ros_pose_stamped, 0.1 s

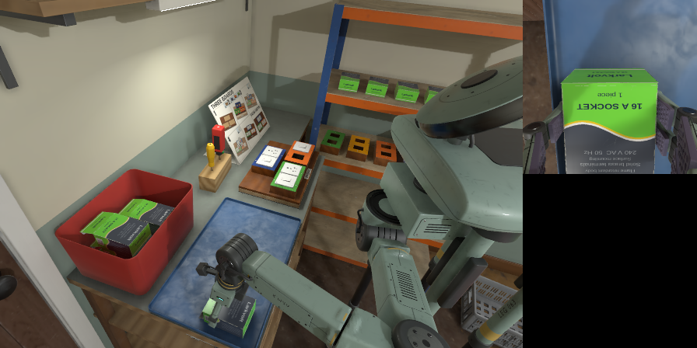R 651 142 35, 16 -6 -98, -37 -93 0, 85. Base. Camera 588 548 788, -3 -80 -60, -100 -1 6
pose: {position: {x: 0.6512, y: 0.1420, z: 0.0346}, orientation: {x: 0.979, y: -0.186, z: 0.086, w: 0.016}}
gripper: {position: 0.0848}
base: {forward: 0.0000, left: 0.0000, turn_left: 0.000}

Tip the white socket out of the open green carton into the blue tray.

pose: {position: {x: 0.6509, y: 0.1422, z: 0.0348}, orientation: {x: 0.979, y: -0.187, z: 0.080, w: 0.014}}
gripper: {position: 0.0765}
base: {forward: 0.0000, left: 0.0001, turn_left: 0.000}
